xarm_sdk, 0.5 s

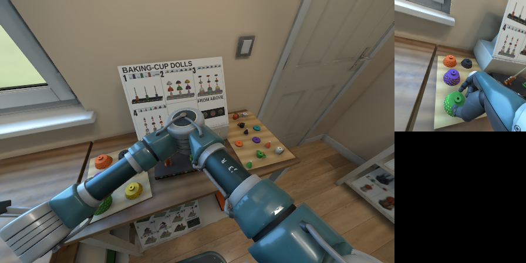R 376 270 822, 12 32 -94, 94 -33 0, 21, tips 15 21 124, 15 72 125, 6 44 74, -10 40 66, -21 39 60. Base. Head -14 43. Camera 133 -20 1280, 71 -18 -68, -25 -97 0
arm.set_servo_cartesian([375.8, 269.5, 821.6, 179.7, -20.0, 71.0])
arm.set_gripper_position(190)
arm.move_thumb(14.6, 21.4, 124.1)
arm.move_index(14.9, 71.9, 125.1)
arm.move_middle(6.5, 43.8, 74.1)
arm.move_ring(-9.9, 40.2, 66.0)
arm.move_little(-21.0, 39.2, 59.8)
base.move(0.0, 0.0, 0.0)
head.move(-14.4, 43.1)

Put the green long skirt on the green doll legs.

arm.set_servo_cartesian([376.5, 264.1, 809.4, 179.7, -19.9, 71.0])
arm.set_gripper_position(23)
arm.move_thumb(14.8, 26.9, 123.9)
arm.move_index(15.2, 66.5, 124.8)
arm.move_middle(6.2, 43.8, 70.0)
arm.move_ring(-10.1, 40.1, 62.0)
arm.move_little(-21.2, 39.3, 56.6)
